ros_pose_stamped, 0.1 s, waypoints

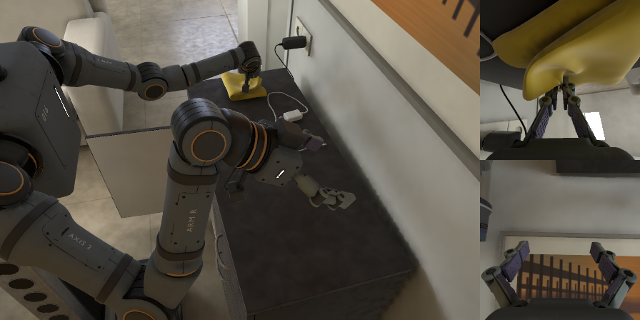R 598 -298 1265, 85 0 -53, -1 100 0, 106. L 666 512 905, 20 59 -78, -93 37 4, 7. Camera 388 -619 1671, 13 67 -73, 98 -21 -1
right_pose: {position: {x: 0.5978, y: -0.2984, z: 1.2651}, orientation: {x: -0.004, y: 0.875, z: -0.001, w: 0.485}}
right_gripper: {position: 0.1059}
left_pose: {position: {x: 0.6656, y: 0.5118, z: 0.9054}, orientation: {x: -0.523, y: 0.784, z: 0.202, w: 0.265}}
left_gripper: {position: 0.0070}

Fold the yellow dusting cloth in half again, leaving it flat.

right_pose: {position: {x: 0.5977, y: -0.2978, z: 1.2652}, orientation: {x: -0.004, y: 0.875, z: -0.001, w: 0.485}}
left_pose: {position: {x: 0.6416, y: 0.5096, z: 0.9439}, orientation: {x: -0.524, y: 0.784, z: 0.200, w: 0.266}}
left_gripper: {position: 0.0043}
